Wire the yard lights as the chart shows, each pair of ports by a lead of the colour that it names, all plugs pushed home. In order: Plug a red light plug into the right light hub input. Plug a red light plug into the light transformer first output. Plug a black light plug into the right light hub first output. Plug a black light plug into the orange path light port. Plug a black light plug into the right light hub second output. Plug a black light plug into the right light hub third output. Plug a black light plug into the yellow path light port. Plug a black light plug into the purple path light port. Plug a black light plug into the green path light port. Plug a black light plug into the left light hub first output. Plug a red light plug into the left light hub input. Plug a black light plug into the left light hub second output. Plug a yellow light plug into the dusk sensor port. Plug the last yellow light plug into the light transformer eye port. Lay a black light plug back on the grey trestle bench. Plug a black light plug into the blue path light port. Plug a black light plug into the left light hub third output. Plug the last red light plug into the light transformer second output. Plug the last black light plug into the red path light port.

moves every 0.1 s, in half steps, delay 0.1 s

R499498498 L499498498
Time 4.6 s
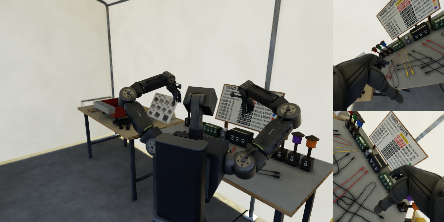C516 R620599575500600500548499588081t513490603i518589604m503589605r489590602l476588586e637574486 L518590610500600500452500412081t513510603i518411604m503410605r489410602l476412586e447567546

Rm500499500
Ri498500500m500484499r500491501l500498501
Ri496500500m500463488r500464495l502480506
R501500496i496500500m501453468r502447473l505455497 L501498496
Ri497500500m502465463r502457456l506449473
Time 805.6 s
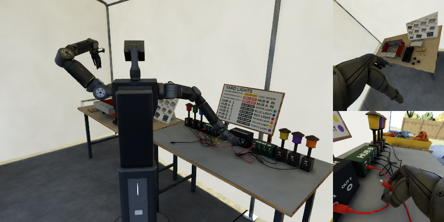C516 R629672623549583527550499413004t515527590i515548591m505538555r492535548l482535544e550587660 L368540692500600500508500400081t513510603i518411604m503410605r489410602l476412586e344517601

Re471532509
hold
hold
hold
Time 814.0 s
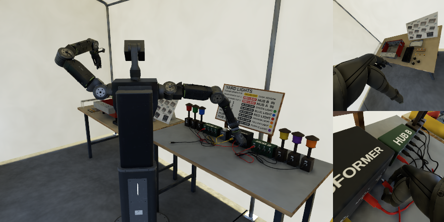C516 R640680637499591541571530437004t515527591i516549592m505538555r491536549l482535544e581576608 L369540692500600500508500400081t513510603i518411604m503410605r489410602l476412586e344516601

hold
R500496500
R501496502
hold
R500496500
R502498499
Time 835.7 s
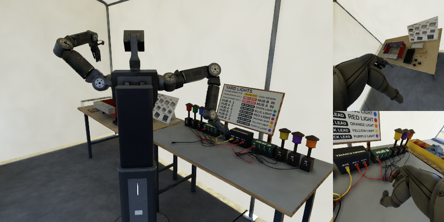C516 R597646609507590543594508467015t514520591i514559592m506537562r491534555l482533550e577540625 L369526692500600500508500400081t513510603i518411604m503410605r489410602l476412586e344503601

R496492493484478497500e490504528
R493492492480474496500e487506533
R489492491476470497500e484508541
R484492490472464498500e481514546
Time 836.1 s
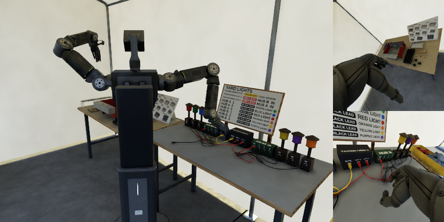C516 R596645608504594535598503479015t514520591i514559592m506537562r491534555l482533550e575540629 L369526692500600500508500400081t513510603i518411604m503410605r489410602l476412586e344503601

R479496488471458501500e478522551
R472500486467454502500e476530556
R466506479464452505500e471542560
R464508472460452506500e467552561
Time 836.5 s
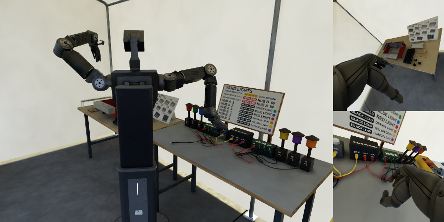C516 R593644605498598518600501502015t514520591i514559592m506537562r491534555l482533550e572544638 L369526692500600500508500400081t513510603i518411604m503410605r489410602l476412586e344503601

R484504461468466506500e466564557
R520492452479492500500e463576549
R555480449492514494500e463590541
R573474452501526491500e460600534
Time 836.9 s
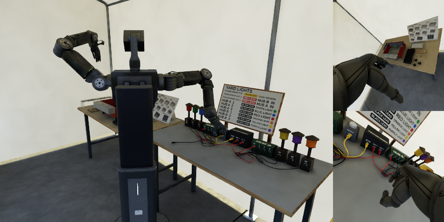C516 R590645599494600498597506522015t514520591i514559592m506537562r491534555l482533550e566554648 L368526692500600500508500400081t513510603i518411604m503410605r489410602l476412586e344503601

R577476457506530492500e459614521
R570480461507532496500e457624509
R559490462506532498500e454634494
R547500462507534502500e450640474
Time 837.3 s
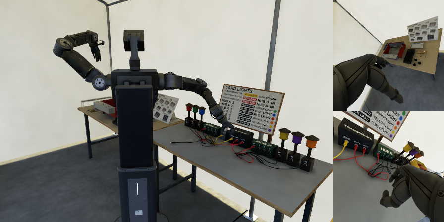C516 R604641591497600501600503504015t514520591i514559592m506537562r491534555l482533550e557578652 L369526692500600500508500400081t513510603i518411604m503410605r489410602l476412586e344503601

R537510457506536506500e450642453
R523522447506540511500e449640430
R511532429503546516500e450636407
R500540414501554516500e447628385 L499498496
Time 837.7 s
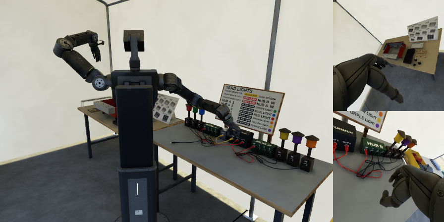C516 R610642584493600505599507486015t514520591i514559592m506537562r491534555l482533550e551597645 L368526692500600500508500400081t513510603i518411604m503410605r489410602l476412586e344503601

R501550418511558507500e438618371
R508562447535560491500e423606363
R507572477561560481500e409592357
R502570514577544478500e405570366
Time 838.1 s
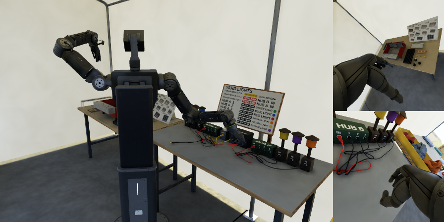C516 R611651572491598515588515455015t514520591i514559592m506537562r491534555l482533550e541618623 L368526692500600500508500400081t513510603i518411604m503410605r489410602l476412586e344503601

R501558571578506482500e414548395
R497542629573466479500e428530431
R485528664570442476500e437520455
R466516670569438474500e442514464
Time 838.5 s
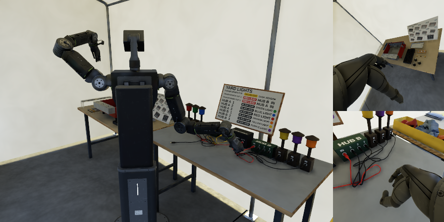C516 R612661583503583555586527456015t514520591i514559592m506537562r491534555l482533550e526628604 L368526692500600500508500400081t513510603i518411604m503410605r489410602l476412586e344503601

R461492649562438472500e451508452
R480456609534430460500e477498421
R499428570503420449500e509486388
R503424549480414443500e529472373
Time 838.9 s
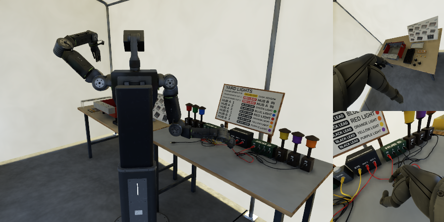C516 R606660609488562578598520500015t514520591i514559592m506537562r491534555l482533550e518630595 L368526692500600500508500400081t513510603i518411604m503410605r489410602l476412586e344502601

R490442543473414448500e536460373
R471464541476418457500e535452384
R452484534479422467500e532448396
R439498528482428476500e527446407
